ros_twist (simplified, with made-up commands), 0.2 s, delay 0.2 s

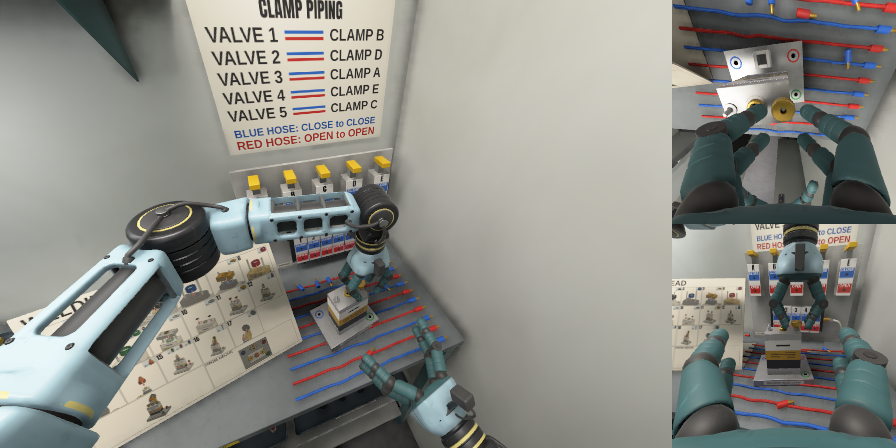R 357 -65 1011, 77 64 7, 64 -77 0, 112, tips 19 -66 131, 19 66 131, -19 66 131, -19 -66 131. L 483 2 1012, 0 0 -100, 55 -83 0, 33, tips 19 24 131, 19 -25 131, -19 -24 131, -19 24 131. Base. Camera 138 13 1468, 77 12 -62, 16 -99 0

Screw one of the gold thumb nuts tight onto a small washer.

right_twist: {linear: {x: 0.000, y: 0.000, z: 0.000}, angular: {x: 0.00, y: 0.00, z: 0.00}}
right_gripper: {position: 0.112}
right_thumb: {thumb_x: 0.000, thumb_y: 0.000, thumb_z: 0.000}
right_index: {index_x: 0.000, index_y: 0.000, index_z: 0.000}
right_middle: {middle_x: 0.000, middle_y: 0.000, middle_z: 0.000}
right_ring: {ring_x: 0.000, ring_y: 0.000, ring_z: 0.000}
left_twist: {linear: {x: 0.036, y: -0.005, z: -0.004}, angular: {x: -0.02, y: 0.03, z: 1.96}}
left_gripper: {position: 0.032}
left_thumb: {thumb_x: 0.000, thumb_y: 0.000, thumb_z: 0.000}
left_index: {index_x: 0.000, index_y: 0.000, index_z: 0.000}
left_middle: {middle_x: 0.000, middle_y: 0.000, middle_z: 0.000}
left_ring: {ring_x: 0.000, ring_y: 0.000, ring_z: 0.000}
cmd_vel: {linear: {x: 0.000, y: 0.000}, angular: {z: 0.00}}
